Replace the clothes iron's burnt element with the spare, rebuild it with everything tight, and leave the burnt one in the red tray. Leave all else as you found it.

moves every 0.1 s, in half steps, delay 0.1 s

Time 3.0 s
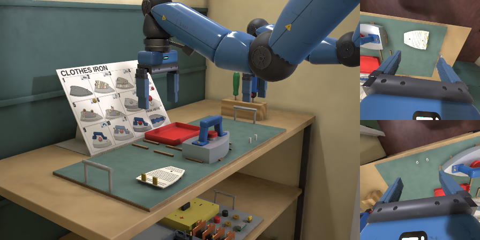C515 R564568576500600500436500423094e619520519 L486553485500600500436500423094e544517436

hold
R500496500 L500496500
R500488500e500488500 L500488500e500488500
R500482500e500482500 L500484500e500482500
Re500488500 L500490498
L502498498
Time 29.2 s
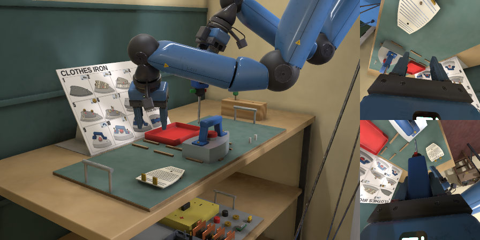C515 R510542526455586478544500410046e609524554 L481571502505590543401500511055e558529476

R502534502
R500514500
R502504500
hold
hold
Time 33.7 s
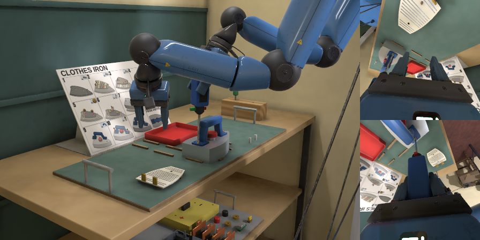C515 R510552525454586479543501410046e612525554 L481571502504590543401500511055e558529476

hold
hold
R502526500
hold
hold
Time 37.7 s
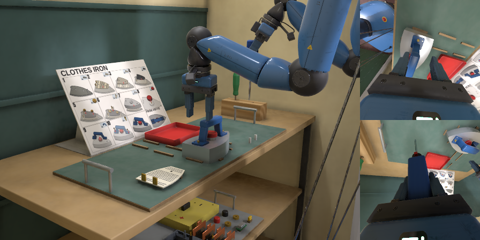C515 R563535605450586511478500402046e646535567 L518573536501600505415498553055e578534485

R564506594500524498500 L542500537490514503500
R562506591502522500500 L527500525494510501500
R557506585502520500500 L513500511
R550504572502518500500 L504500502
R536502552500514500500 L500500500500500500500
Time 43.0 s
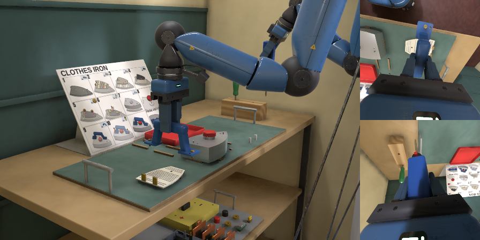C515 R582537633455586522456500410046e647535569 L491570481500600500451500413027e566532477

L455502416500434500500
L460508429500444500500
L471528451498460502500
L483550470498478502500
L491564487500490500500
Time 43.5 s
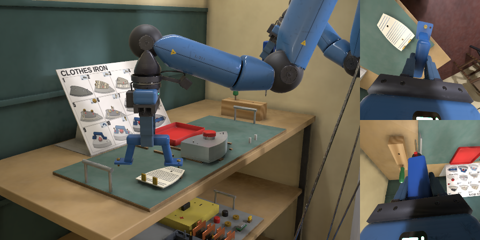C515 R582537633455586522456500410046e647535569 L480575462500600500500500400027e558530472

L496568498
L500566500
L500558500
L500540500
L500524500
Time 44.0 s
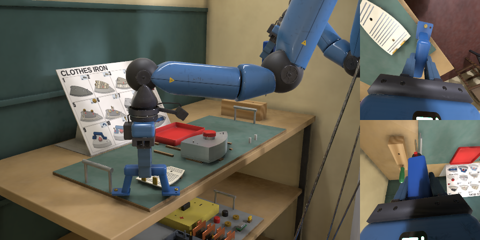C515 R582537633455587522456500410046e647535569 L479592461501600500503500400027e558530472

L500512500
hold
hold
hold
L500506500
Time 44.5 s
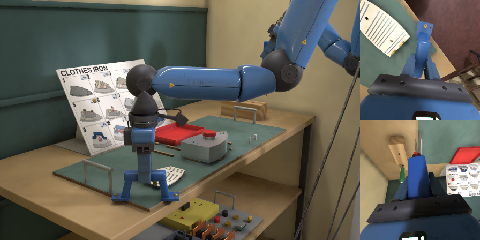C515 R583537633455586522456500410046e648535569 L479593461500600500503500400027e558529472

L500500500
L500496500
L500492500
L500490500
L502494500
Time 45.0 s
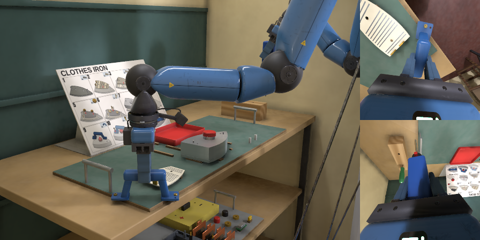C515 R582537633455587522456500410046e647535569 L479592461501600500503500400027e558530472

hold
hold
hold
L500506500500500500527
hold
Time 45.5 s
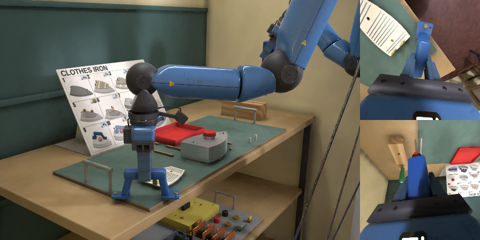C515 R582537633455586522456500410046e647535569 L479592461501600500503500400027e558530472

hold
hold
hold
hold
L500498498
L500486498
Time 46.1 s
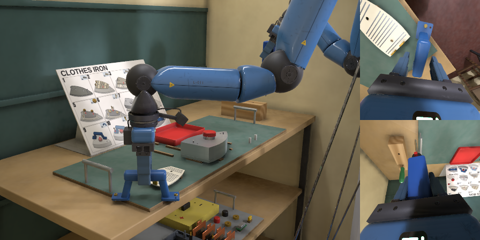C515 R582537633455587522456500410046e647535569 L479592461501600500503500400054e558530472

L502470500
L505462507500504500505
L510460517500510500500
L520472536500528500500
L530488558500550500500
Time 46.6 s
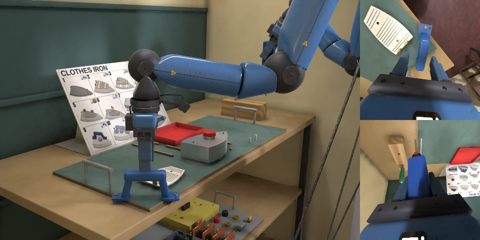C515 R582537633455587522456500410046e647535569 L481584466500600500492500400059e561531473

L542496577500564500497
L549498588500570500500
L552500590500572500500
L550502590500574498500
L550504590500574498500
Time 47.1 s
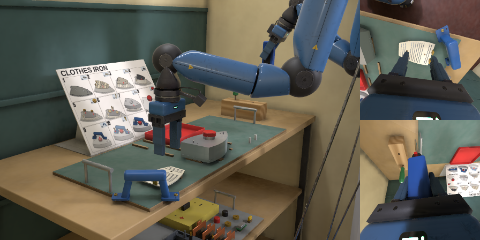C515 R583537633455587522456500410046e647535569 L494583489500600499432499426056e573534478

L550504590502574500500
L551504588502572500500
L549502588500572498500
L548500590500574498500
L550498592502574500500
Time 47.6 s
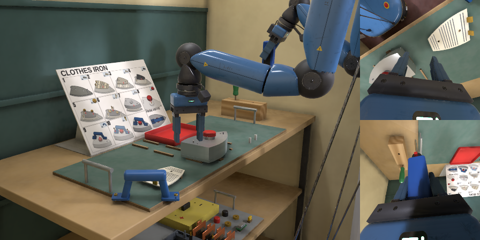C515 R582537633455587522456500410046e647535569 L508584514500600499401500488056e580534480

L550500592502572500500
L548502590502570498500
L543500581502564498500
L536500570500554500500
L526500551500538500500
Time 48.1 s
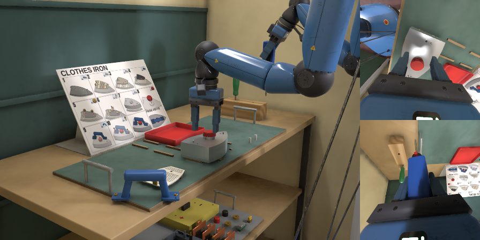C515 R582537633455587522456500410046e647535569 L521584537499600499413500549056e580534484

L517498532502524498500
L507498513502512498500
L502500502
hold
hold
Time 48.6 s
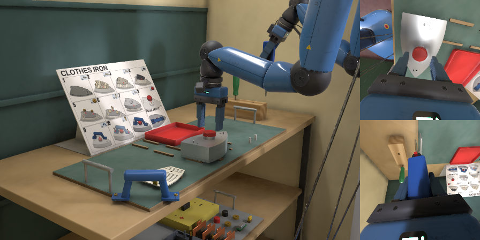C515 R582537633455586522456500410046e647535569 L523584541500600500419500559056e579534485

L498510496500496500500
L499520494500494500500
L500524496
L502524498
L502514498
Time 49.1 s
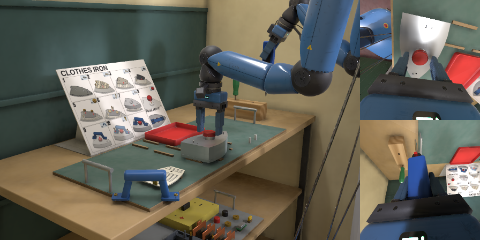C515 R582537633455587522456500410046e647535569 L523589541500600500418500557056e580534484

L500504498
hold
L500498500500500500460
L500498500500500500460
L500500500500500500460
L500500500
hold
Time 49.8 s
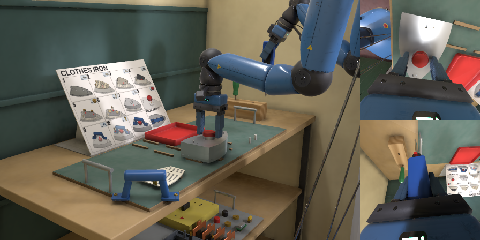C515 R582537633455586522456500410046e647535569 L523590541500600500418500557042e580534484

L500498500500500500460
L502496500500500500490
L502486500500500500490
L502478498500500500490
L500484498
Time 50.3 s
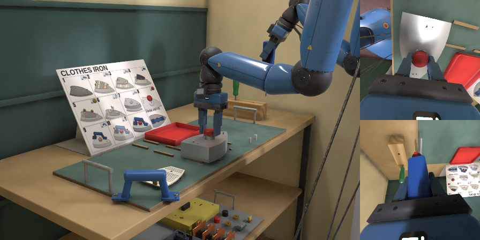C515 R582537633455586522456500410046e647535569 L523587541500600500418500557041e580534484

L500494498
L500498500
hold
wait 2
L497490490
L493482477
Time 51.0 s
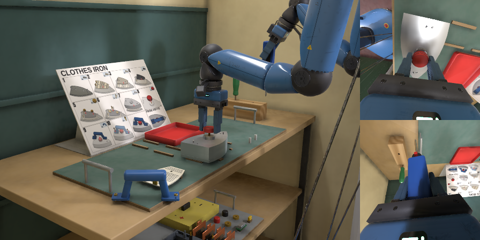C515 R582537633455587522456500410046e647535569 L523586540500600500418500557041e580534484

L485486454
L478494431
L472498410500502500500
L467498400
L467500400500502502500
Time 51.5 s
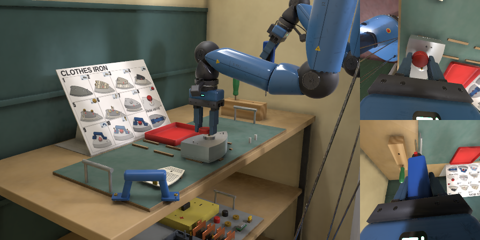C515 R582537633455586522456500410046e647535569 L517584523500600500418500558041e584535479

L468504406
L476512425498502500500
L482524446498502500500
L489546469
L496562485
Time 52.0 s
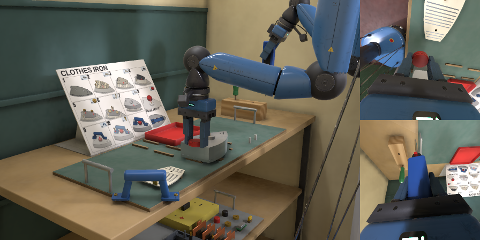C515 R583537633455586522456500410046e647535569 L510588503500600500419500559041e586535477

L498566496
L500558500
L500542500
L500526500
L502512500
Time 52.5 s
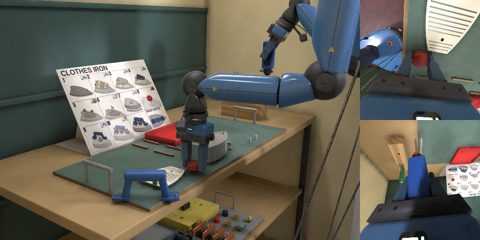C515 R582537633455587522456500410046e647535569 L510603502500600500419500559041e585535477

hold
hold
hold
L500500500500500500516
hold
hold
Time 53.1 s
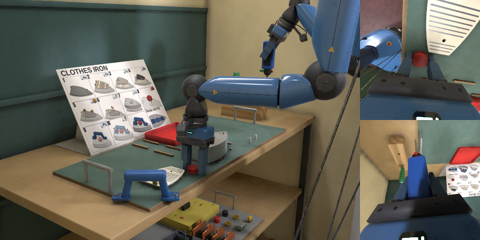C515 R582537633455586522456500410046e647535569 L510604502500600500419500559043e585535477

L500498498
hold
hold
L500490500
L500474500
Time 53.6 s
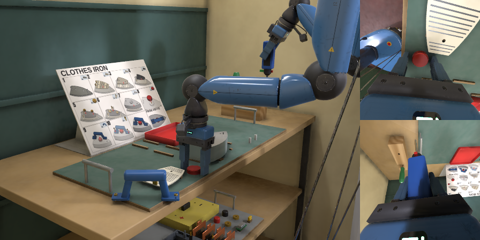C515 R582537633455586522456500410046e647535569 L510603502500600500419500559057e586535477

L500456500
L500442498
L503440508500500500496
L509452525
L517468550
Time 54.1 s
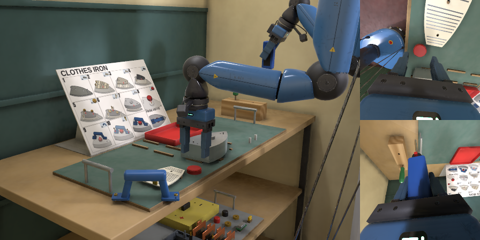C515 R583537633455586522456500410046e647535569 L511589504499600500419500559057e586535477

L524484577500498500506
L530490594
L535492601
L536492597502498498500
L533494586
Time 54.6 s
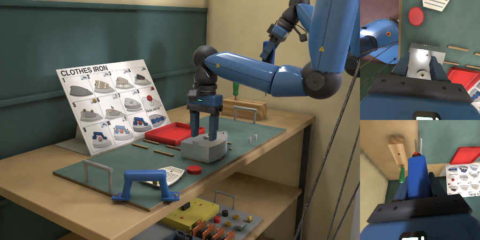C515 R582537633455587522456500410046e647535569 L519586529499600500418500558053e583535480

L525496567500498498500
L515496546500498500500
L509498525
hold
hold
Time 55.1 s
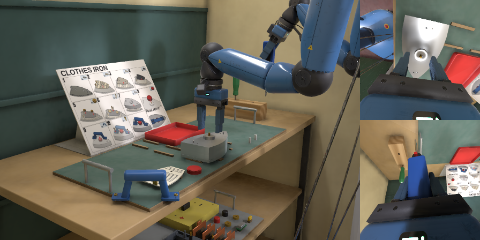C515 R582537633455587522456500410046e647535569 L523585540499600499418500557053e580534484

hold
L500500500
L500502500
L498514500
L496526500
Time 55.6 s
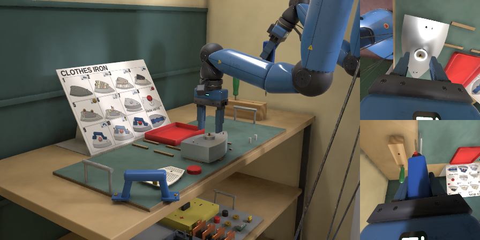C515 R582537633455586522456500410046e647535569 L523587540500600499418500557053e580534484

L496528500
L498524500
L500512500502500500500
hold
hold
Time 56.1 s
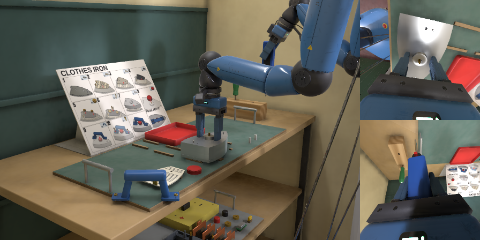C515 R582537633455586522456500410046e647535569 L522592540500600500418500557053e580534484

L500500500500500500460
L500500500500500500460
L500500500500500500460
hold
L500500500500500500462
hold
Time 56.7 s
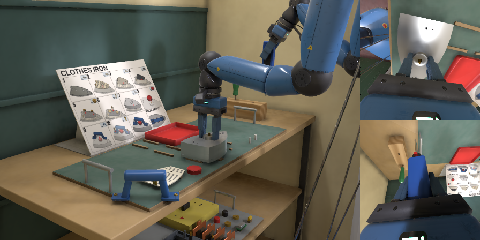C515 R582537633455586522456500410046e647535569 L522592540500600500418500557037e580534484

hold
L502502500
L502504502
L504504502
L506506505500502500500
L508506505500504500500
L509506507502506500500
L509506507502506498500
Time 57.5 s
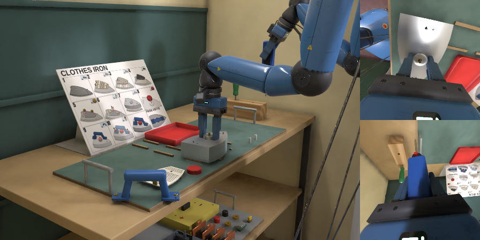C515 R582537633455586522456500410046e647535569 L523592540499600499418500557037e580534484

L509506507500506498500
L508506505500504498500
hold
L504504500500500498500
L504504498
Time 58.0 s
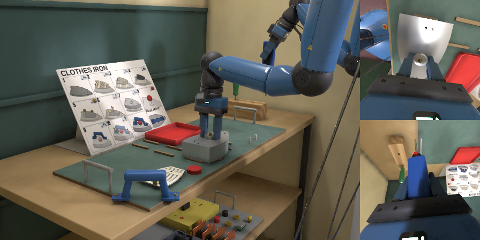C515 R582537633455586522456500410046e647535569 L524592541499600500420500560037e580534484

hold
hold
L504504502
L506504505
L507504507500502498500
L509504507500504498500
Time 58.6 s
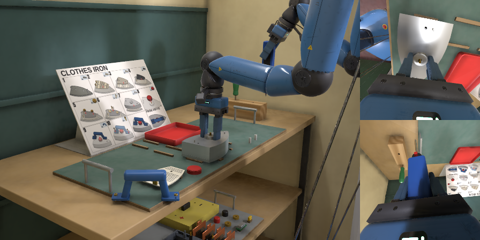C515 R582537633455586522456500410046e647535569 L524592541499600500420500560037e580534484

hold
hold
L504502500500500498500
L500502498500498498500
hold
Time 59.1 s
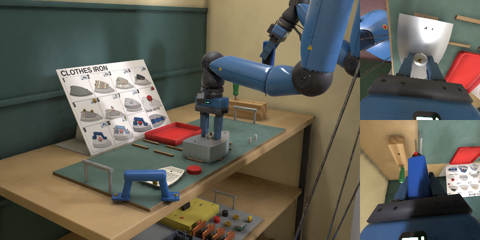C515 R583537633455586522456500410046e647535569 L524592542500600500420500560037e580534484

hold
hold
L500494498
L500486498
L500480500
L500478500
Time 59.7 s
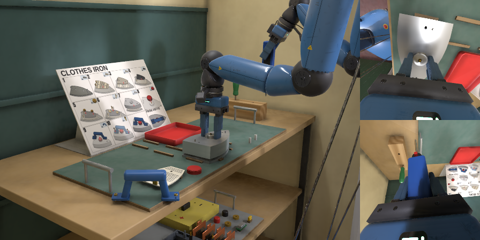C515 R582537633455587522456500410046e647535569 L524590542500600500420500560038e580534485

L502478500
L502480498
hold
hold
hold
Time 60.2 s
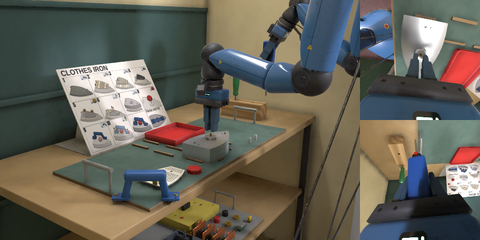C515 R582537633455586522456500410046e647535569 L524586541500600500420500560000e580534485

hold
L500498500500500500540
L500498500500500500540
L500500500500500500540
L500500498500500500540
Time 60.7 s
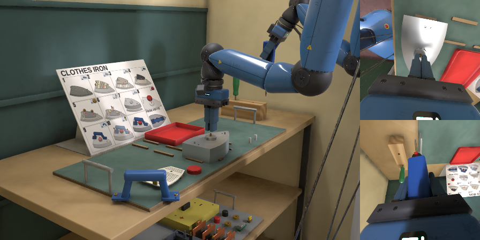C515 R582537633455586522456500410046e647535569 L524586542500600500420500560021e580534485

L500500498502500500532
hold
hold
L500498500
hold
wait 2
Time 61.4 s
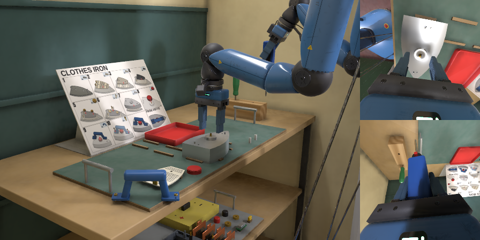C515 R582537633455586522456500410046e647535569 L524586541500600500420500560053e580534484

L500514500498498500500
L498528502498496500500
L498530502
L500524500
L500514498
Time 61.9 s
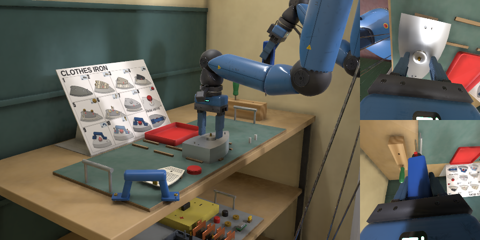C515 R582537633455587522456500410046e647535569 L524592542500600499419501558053e580534485

hold
hold
L500498500502500502460
L500500500502500502460
L500500500500500500460
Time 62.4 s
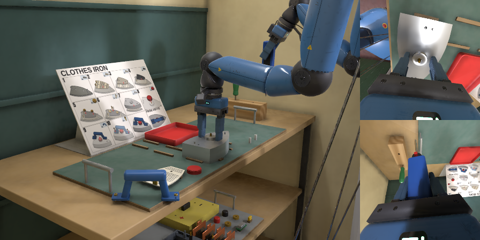C515 R582537633455586522456500410046e647535569 L524592542499600500419499558053e580534484

hold
L500498500500500500460
L500500500500500500462
L500498500
L500488500
